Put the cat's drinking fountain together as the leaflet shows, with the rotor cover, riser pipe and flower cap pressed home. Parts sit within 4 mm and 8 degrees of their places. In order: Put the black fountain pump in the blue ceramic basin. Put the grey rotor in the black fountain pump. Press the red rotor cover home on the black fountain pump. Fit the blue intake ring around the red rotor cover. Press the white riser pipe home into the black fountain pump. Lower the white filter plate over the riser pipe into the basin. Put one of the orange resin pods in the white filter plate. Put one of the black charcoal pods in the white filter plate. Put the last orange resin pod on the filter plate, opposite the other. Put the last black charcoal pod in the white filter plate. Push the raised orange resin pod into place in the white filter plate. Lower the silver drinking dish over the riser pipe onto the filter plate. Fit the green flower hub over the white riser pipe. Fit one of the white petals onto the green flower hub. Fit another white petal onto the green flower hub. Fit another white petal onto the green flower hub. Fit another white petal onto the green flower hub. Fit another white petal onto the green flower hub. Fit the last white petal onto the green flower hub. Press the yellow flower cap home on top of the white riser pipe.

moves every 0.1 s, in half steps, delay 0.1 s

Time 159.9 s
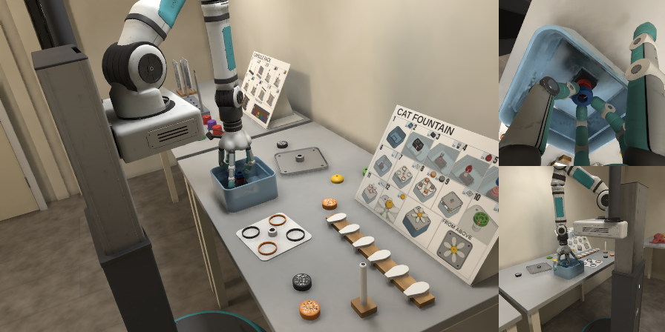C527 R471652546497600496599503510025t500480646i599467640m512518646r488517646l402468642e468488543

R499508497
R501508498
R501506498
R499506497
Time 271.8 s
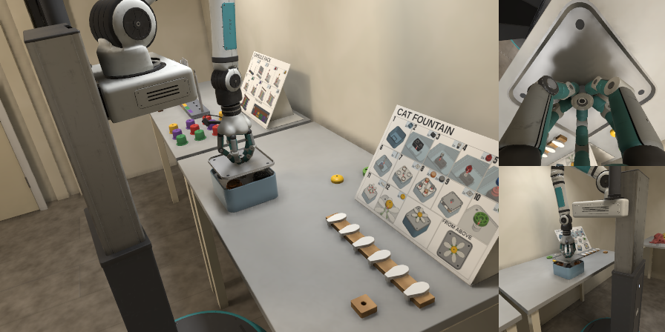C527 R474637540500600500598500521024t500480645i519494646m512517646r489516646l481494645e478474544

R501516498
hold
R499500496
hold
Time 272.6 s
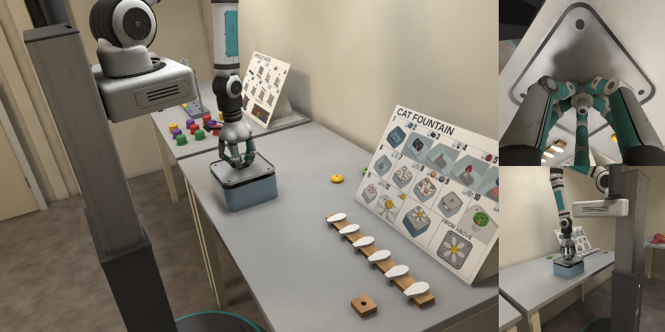C527 R473641540500600500598500522024t500480645i519494646m512517646r489516646l481494645e480477546

R499506497t501516491
R499506497t501516491
R499504497t501516491l521511486
R499502497t501516491
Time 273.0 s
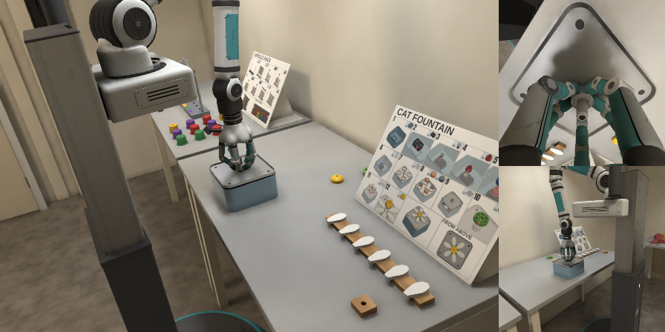C527 R473643540500600500598500521024t500480645i519494645m512517646r489516646l481494646e480479547

R499502496t501516491
R501502496t501516491
R501502498t501516491
Rt501516491
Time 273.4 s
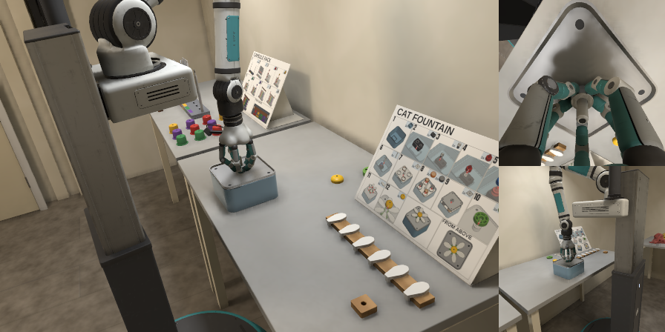C527 R474644540500600500598500521024t500480645i519494645m512517646r489516646l481494646e481480547

Rt501516491
Rt501516491
Rt501516491
Rt501516491
R497500497t501516491m483478483
R497502497t501516491
Rt501516491
R499504497t501516491i476507484
Rt501516491
Rt501516491
Rt501516491
Rt501516491
Rt501512493i481505489m487483488r512486490l516508490
Rt500504498i493502497m495494497r504495497l506503497
R499500497t500499500i501500500m500500501r499500500l500500501
Rm500501500l499500500
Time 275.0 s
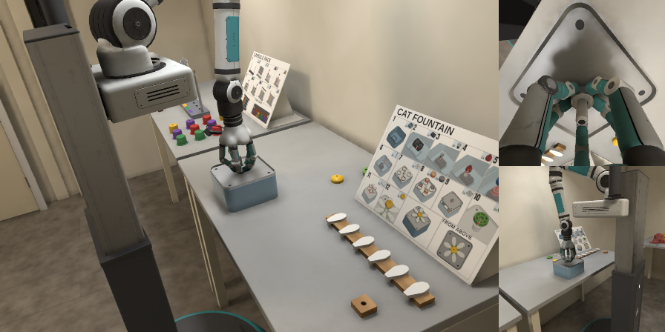C527 R473644540500600500598500521027t500479646i520494646m513518647r488517646l480494646e480480547

R499498496t500499500r500500499
R499496496i500500499m500500499r500500499l500500499
R497492497t500497499i502499499m501502499r499502499l498500499
R497482497t500492500i507497500m504506499r496507500l493498500
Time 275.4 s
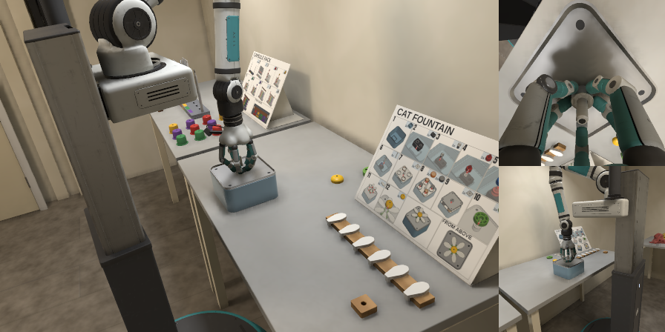C527 R473644540500600500598500522030t500478646i522494646m514519647r487518646l479493646e481480547

R499470497t500489501i511496501m507509500r492511501l489496501
R501454498t500488501i512496501m507510500r492511501l488496501
R501444498t500488501i512496501m507509501r492510501l488496501
R501446498t500489500i511496500m507509500r493509500l489496500
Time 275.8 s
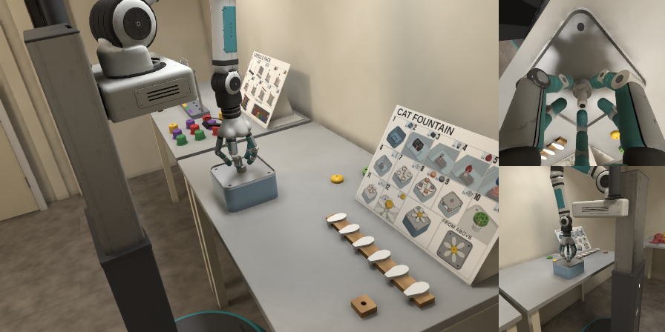C527 R473635540500600500598500521058t500463646i534489646m521530646r478530647l466489647e476470543

R499456497t500491500i509497500m505507500r495507500l491497500
R499474497
hold
R501500498m501501500
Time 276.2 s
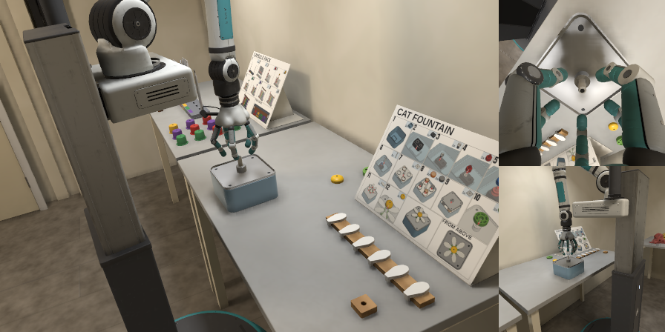C527 R473629540500600500598500521074t500454646i543486646m526536646r474537647l457486647e473464540

hold
R503498497
R521498500500498500500
R547500505500494500500
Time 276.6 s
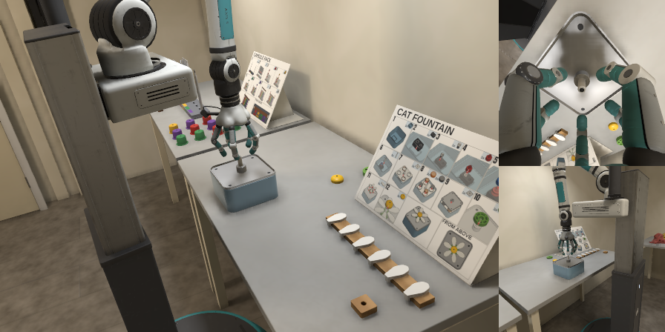C527 R474629540500600500598500522075t500454646i543486646m527537646r473537647l457486647e473464540

R577500510500488500500
R597500512500484500500
R607498514500484500500
R607496514500484500500
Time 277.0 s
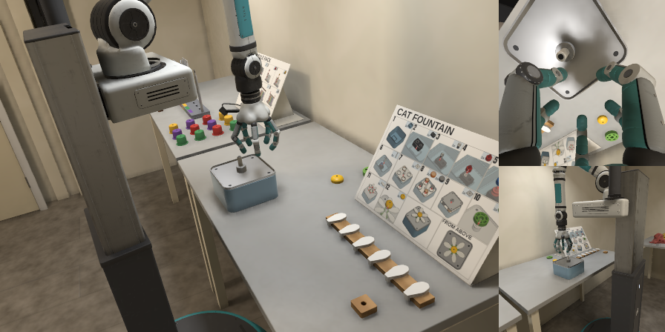C527 R492629543500600500595500531075t500454646i543486646m527537646r473537647l457486647e479465534

R607496514501484498500
R607498514501484498500
R608498516500486500500
R609500514500486500500
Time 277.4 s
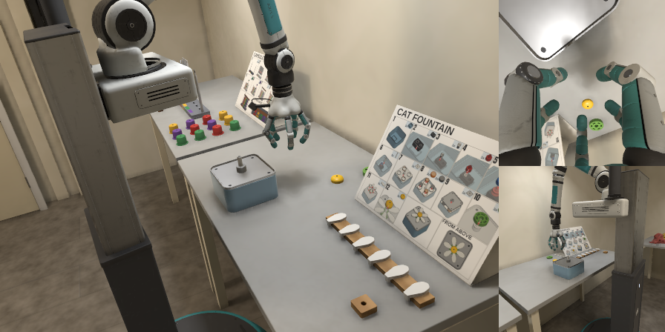C527 R519629547499600500590501543075t500454646i543486646m527537646r473537647l457486647e488471528

R606506509501484498500
R604514504501486498500
R603522500501488498500
R602530497501488498500
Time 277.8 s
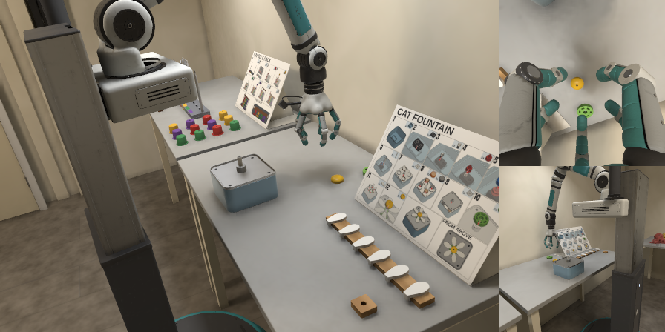C527 R540631549500600500586500552075t500454646i543486646m527537646r473537647l457486647e495478526

R599534494501488498500
R599536494501488498500
R599536494501488498500
R596538495501490498500
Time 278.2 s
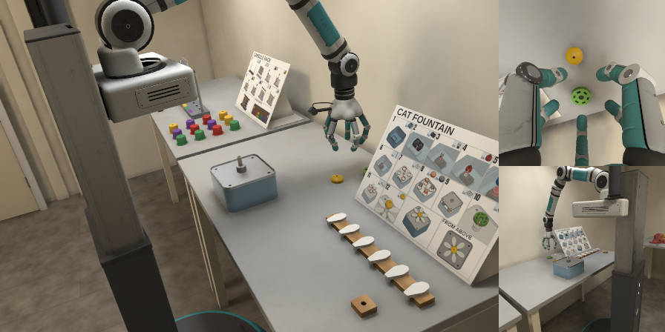C527 R565640548499600500580500560075t500454646i543486646m527537646r473537647l457486647e505498523

R582544495501492498500
R561548494501494498500
R537548497
R517542499501498498500
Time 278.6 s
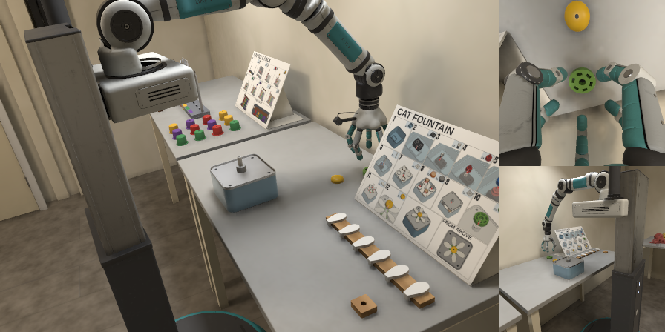C527 R579651547499600500577500564075t500454646i543486646m527537646r473537647l457486647e509518521

R505534497
R501526496
R499514497
hold
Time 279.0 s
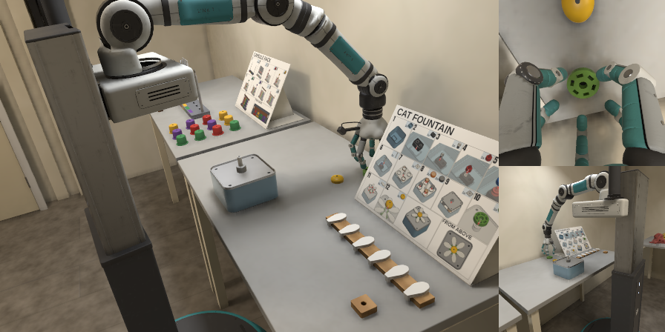C527 R580657547500600500576500564075t500454646i543486646m527537646r473537647l457486647e509525521

hold
hold
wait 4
R498506499t500503500i497501500m498498500r502497500l503501500
R497514501t500505499i494502499m496495499r504494499l507502498
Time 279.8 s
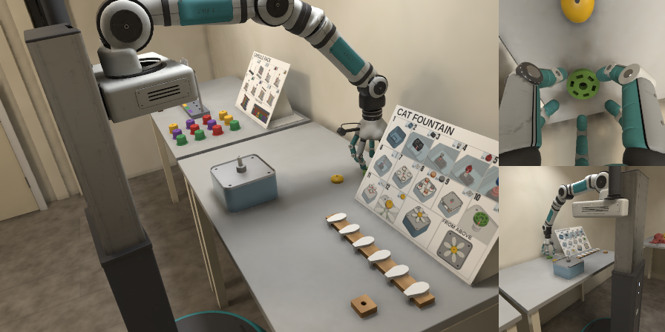C527 R580657547500600500576500564075t500454646i543486646m527537646r473537647l457486647e509525521

R497522501t500501500i499500500m499499500r500499500l501500500
R496526501t500502500i498501500m499498500r501498500l503501500
R496524501t500500501i501500501m500500501r499501501l498500501
R498518499l499500500
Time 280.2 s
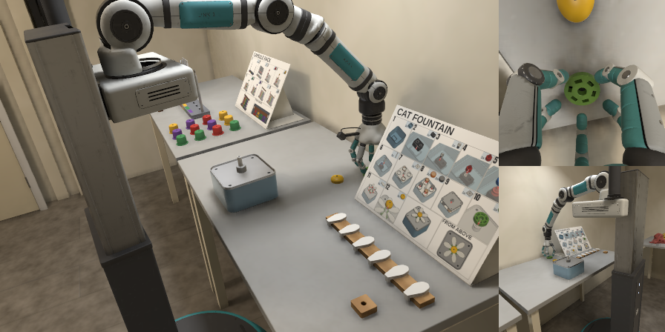C527 R579662548500600500577500564069t500457646i540487646m525534646r475534646l460487646e509530521

R501512498r500501500
R499510497
R498504499
hold
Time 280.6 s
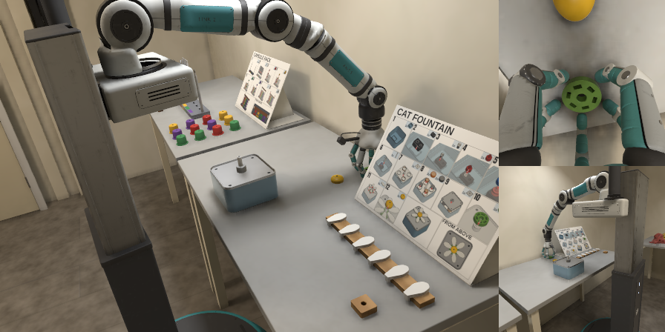C527 R579665548500600500577500564068t500458647i541487647m525534647r475534647l460487646e508534521

hold
R499498497
Rt500503500i498500500m498498500r501498500l501500500
Rt500506500i495501500m497495500r503496500l504501500
Rt500506500i495502500m497495500r503496500
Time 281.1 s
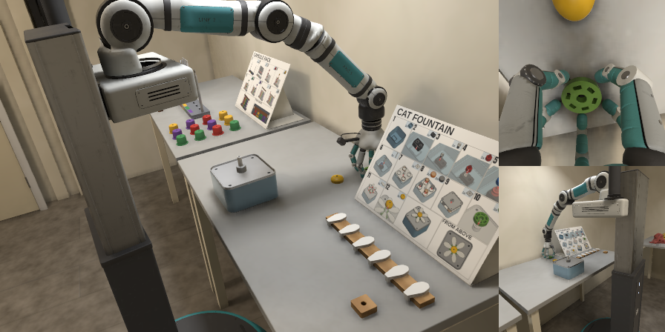C527 R579666548500600500576500564064t500461647i539487647m523532647r476533647l461487646e508534521

Rt500506500i495502500m497495500r503496500l504501500
Ri495502500r503496500l504501500
Rt500501500m499499500r500499500l504501501
Rt500502499i499500499m498498499r501499499l502501500
Rt500507498i494502498m495493497r504494498l505502498
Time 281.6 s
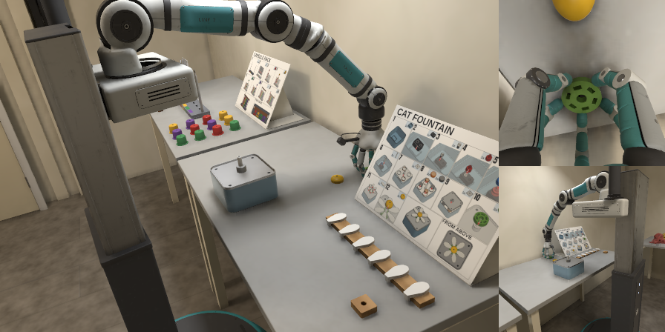C527 R579665548500600500577500564057t500464647i534489647m522529647r478530647l464488647e508534521

Rt500511496i489503496m492489495r508489496l510503496
Rt500513495i485505494m490486493r510486494l514505494
Rm490486494l514504495
R498494499i487504495m490487494
R498478499m490486494l514504495
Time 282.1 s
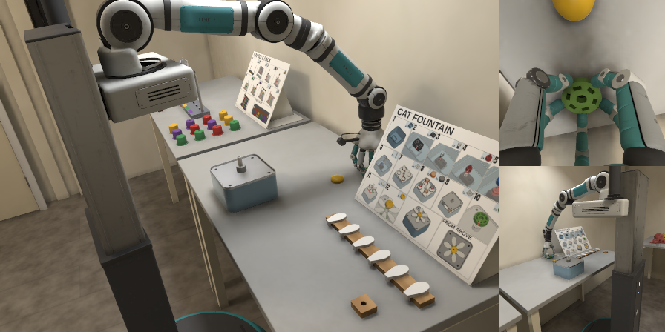C527 R579666548500600500577500564054t500466647i532490646m521528646r479529646l465489646e508534521

R496456499i486504495
R487430500500502500500
R472416502500504500500
R453420502500508500500
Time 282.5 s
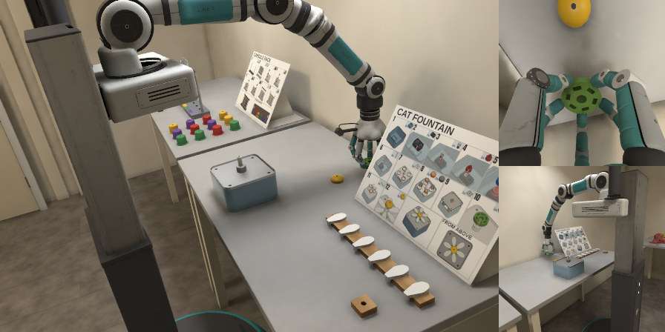C527 R577655548500600500577500564054t500466647i532490646m520528646r479529646l465489646e509523522

R434434502499512502500
R422446502499512502500
R418450501499512502500
R418452501499514502500
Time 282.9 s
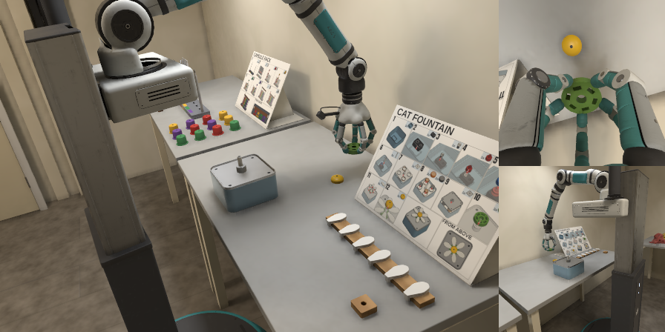C527 R561640549500600500583500556054t500466647i532490646m520528646r479529646l465489646e504495524

R418452501500514500500
R414456500500512500500
R413462497499512502500
R409472494499512502500
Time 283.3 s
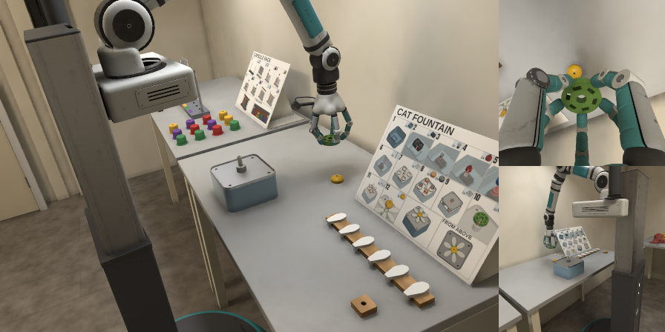C527 R542631549501600500588499548054t500466647i532490646m520528646r479529646l465489646e496479526

R409480489499512502500
R408486487501512503500i487505495m490487494r509486494l515503495
R408490487502512501500
R406490486500512500500
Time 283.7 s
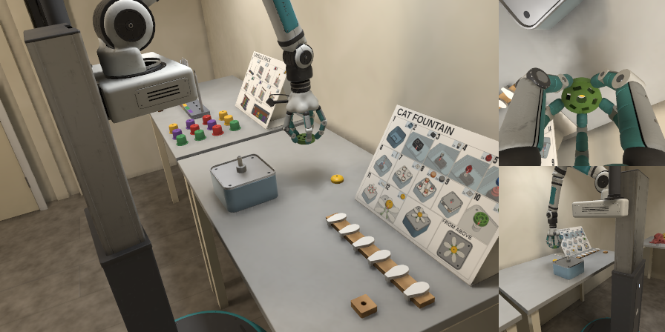C527 R522627547501600500592499539054t500466647i532490646m520528646r479529646l466489646e489470527

R406490486499512502500
R406490486499512502500
R406492484500512500500
R406492484500512500500
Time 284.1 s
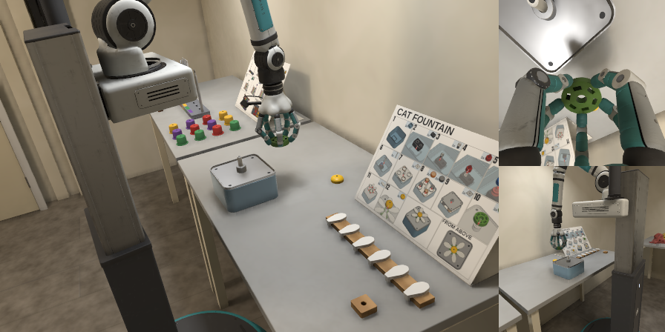C527 R504626545500600500595500532054t500466647i532490646m520528646r479529646l466489646e483465529

R408492487499512502500
R414494487502510501500
R420498487502508501500
R437500488500508500500
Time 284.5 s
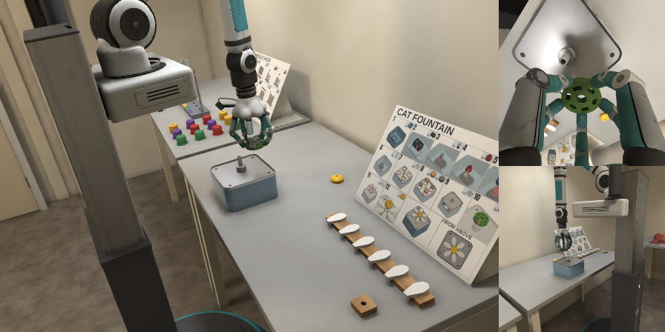C527 R484625542501600500597499524054t500466647i532490646m520528646r479529646l466489646e476461533

R452502491499506502500
R467506491499504502500
R477510493
R487512494r510487494l515504494
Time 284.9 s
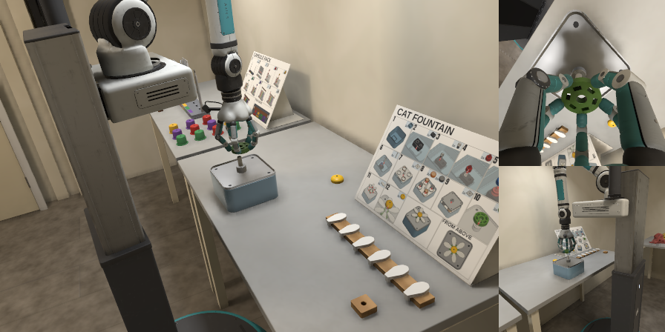C527 R475626541500600500598500519054t500466647i532490646m520528646r479529646l466489646e472461537

R494512494
R497508495
R499502497
hold
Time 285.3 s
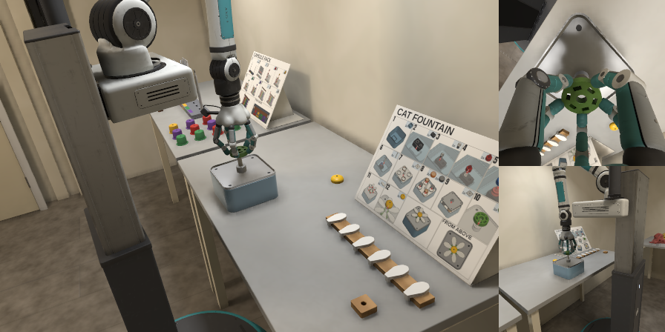C527 R474628540500600500598500519054t500466647i532490646m520528646r479529646l466489646e473464539

hold
R499502497
R499508497
R499510497
R499508497
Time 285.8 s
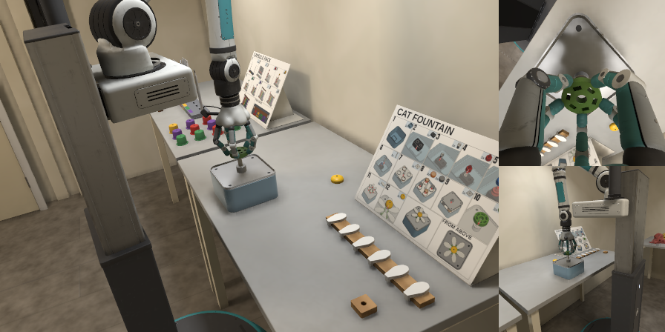C527 R473630540500600500598500520054t500466647i532490646m520528646r479529646l466489646e474466541

R499506497
R499508496
R499508496
R499508497
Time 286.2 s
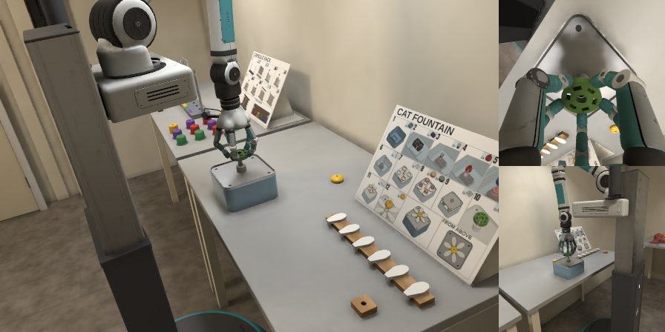C527 R473632540500600500598500520054t500466647i532490646m520528646r479529646l466489646e475468542

R501508498
R501510498
R499514497
R499518497
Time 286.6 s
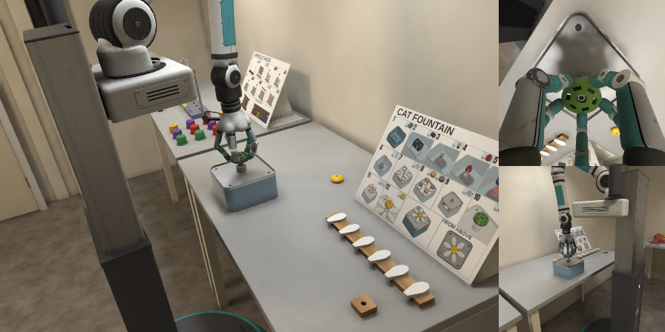C527 R474634540500600500598500520054t500466647i532490646m520528646r479529646l466489646e476470543

R499518497
R499516496
R501512498
R499510497
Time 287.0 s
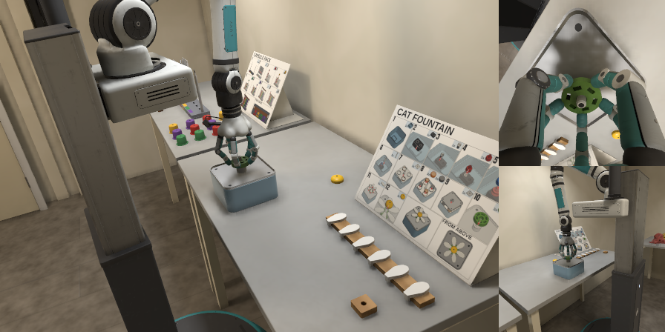C527 R474638540500600500598500520054t500466647i532490646m520528646r479529646l466489646e478474545

R499508497
R499508497
hold
hold
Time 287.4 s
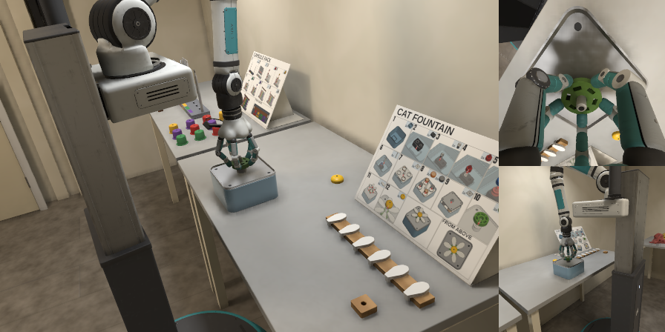C527 R474639540500600500598500520054t500466646i532490646m520528646r479529646l466489646e478475545

R499504497t500506498i493502498m495493498r505493498l508502498
R499502497t500501500i499500500m500500501r500499500l501500500
R499500497t500499500i501500500m500501500r500501500l499500500
R499498497
Rt500499500i501500500m500500499r500501500
R499498496i501500500m501501500l499500500
Rt500495500i505498500m503504500r497504500l496498500
Rt500490500i509497500m506508500r495506500l491497500
Rm505506500
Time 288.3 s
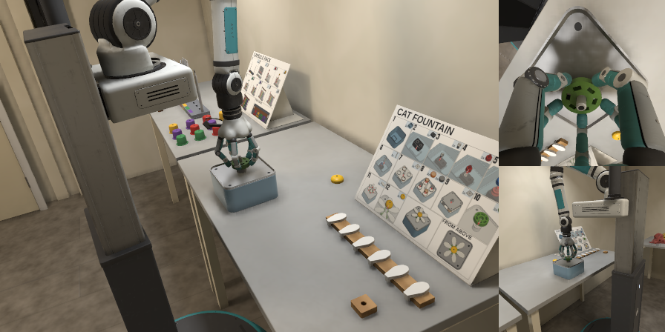C527 R474639540500600500598500520063t500461647i536488646m523532647r476533647l462488646e478474545

Rt500495500r498503500l496499500
Rt500499500
Rl501500500
hold
R499500496
hold
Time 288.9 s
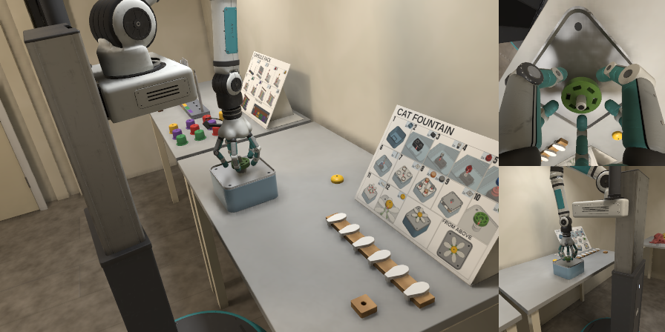C527 R474639540500600500598500520075t500454647i543486646m527537647r473537647l456486646e478475545

R499498497
R499494497e499494504
R499480497e501482503
R499466497e499466502
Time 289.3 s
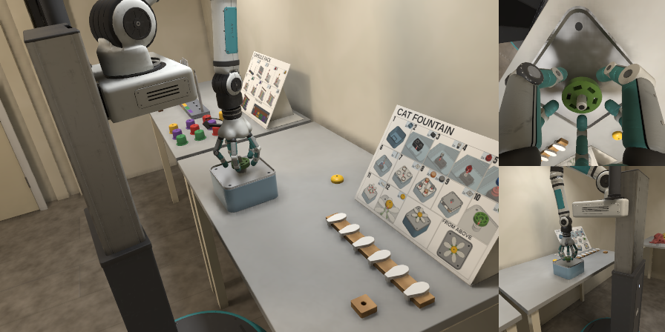C527 R473638540500600500598500520075t500454647i543486646m527537647r473537647l456486646e479473545

R499456497e498458499
R499458497e499460502
R501468498e501470503
R501486498
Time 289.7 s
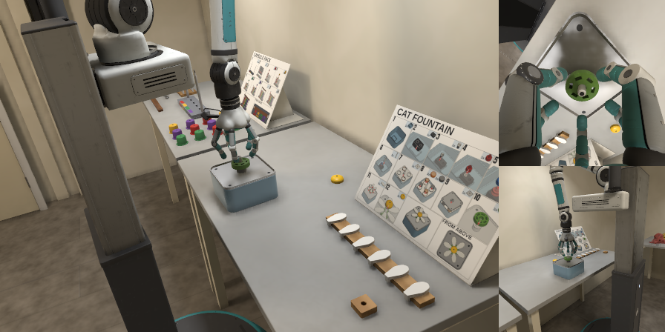C527 R473630540500600500598500520075t500454647i543486646m527537647r473537647l456486646e478466545

hold
hold
hold
hold
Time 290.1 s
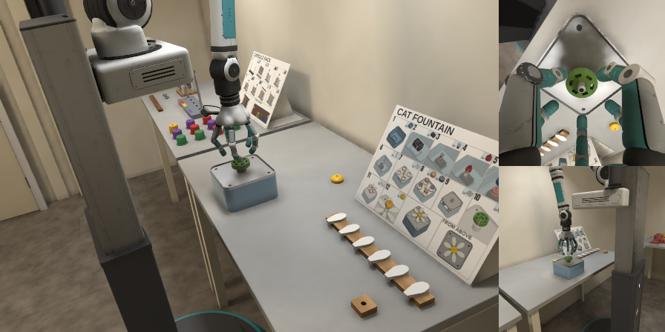C527 R474628540500600500598500520075t500454647i543486646m527537647r473537647l456486646e479464545

R510498489501492498500t500504500i497501500m498497500r502497500l503501500
R522498478500484500500t500508500i494502500m496494500r504494500l506502500
R536498467500476500500t500510500i491503500m494492500r506492500l509503500
R547496458500468500500t500511500i490503500m493491500r506491500l510503500
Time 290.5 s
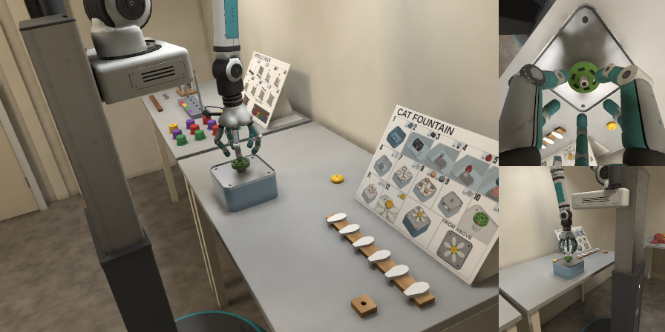C527 R478628536500600500595500530062t500461647i538488646m523532647r477532647l462487646e483464540

R550496455500464500500t500506500i490503500m496494500r504494500l511503500
R550496457500464500500t500506500i496501500m497495500r503496500l504501500
R551498458501464498500i496501500m497497500r503496500l504502500
R552498456501464498500t500504499i497501499m497496499r503496499l503501499
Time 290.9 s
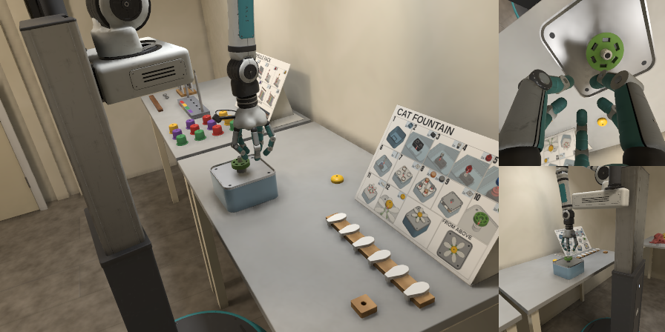C527 R488628528500600500585500552047t500469647i530490646m519526647r481526647l470490646e490463531

R550498455500466500500t500507497i491503497m494492496r506492496l509503497
R552498456500466500500t500500499i499500500m500499500r500499500l501500500
R550500455498464499500t500498501m501502501r499502501l499500501
R551502458498464499500
